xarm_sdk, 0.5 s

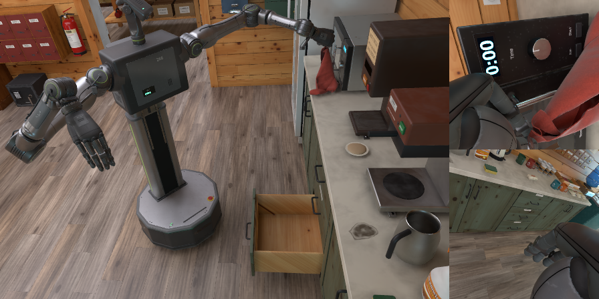R 567 -450 1261, 0 0 -100, 100 0 0, 114, tips 18 -13 147, 25 124 148, 5 125 149, -15 125 145, -33 123 122. L 402 989 1138, -45 71 -54, -88 -44 16, 0, tips 19 -47 149, 22 -64 150, 8 -53 74, -12 -51 67, -26 -50 61. Camera 1554 -623 1947, -64 44 -63, 63 77 -10
right.set_servo_cartesian([567.2, -449.8, 1260.9, -179.9, 0.1, 90.0])
right.set_gripper_position(850)
right.move_thumb(17.7, -12.6, 147.0)
right.move_index(25.1, 124.1, 148.4)
right.move_middle(4.7, 124.6, 149.1)
right.move_ring(-14.9, 125.1, 144.7)
right.move_little(-33.4, 122.9, 122.4)
left.set_servo_cartesian([401.6, 989.5, 1137.9, 163.5, 55.5, -77.2])
left.set_gripper_position(0)
left.move_thumb(19.5, -47.2, 148.6)
left.move_index(22.0, -64.1, 150.5)
left.move_middle(7.7, -53.3, 74.3)
left.move_ring(-12.5, -50.7, 66.6)
left.move_little(-26.1, -49.9, 60.7)

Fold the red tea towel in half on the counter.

right.set_servo_cartesian([567.1, -449.9, 1260.9, -179.9, 0.1, 89.9])
left.set_servo_cartesian([345.6, 1029.3, 1070.6, 163.4, 55.9, -75.0])
left.move_thumb(19.4, -63.2, 142.8)
left.move_index(22.9, -46.2, 143.6)
left.move_middle(7.7, -53.2, 74.6)
left.move_ring(-11.9, -50.8, 66.7)
left.move_little(-25.4, -49.4, 60.9)
